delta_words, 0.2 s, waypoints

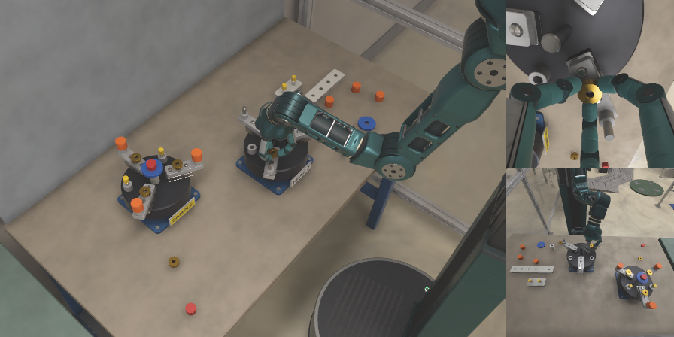R 65 1085 878, 0 100 0, 42 0 -91, 22, tips 0 -19 152, 17 10 152, -17 10 152. Camera 1221, 1 80 60, 100 -1 0

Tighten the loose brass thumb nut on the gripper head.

R left 1 up 1 cw 30 close 15t500512494i484491491m516490491
